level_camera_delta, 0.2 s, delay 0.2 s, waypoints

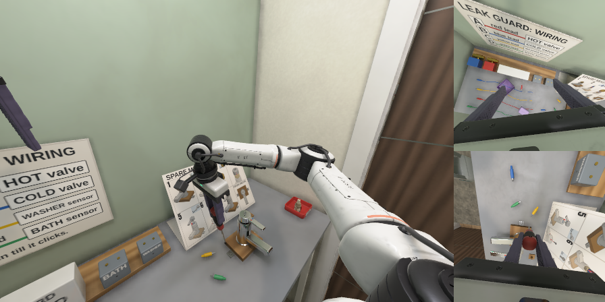R -33 381 411, 14 98 13, -67 0 75, 31. L -398 94 212, -16 95 27, 42 -18 89, 128. Base. Camera 553, 0 33 94, 100 0 0

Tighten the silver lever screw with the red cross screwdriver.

R486487487501500499469 L500500500500501500500 B500500500
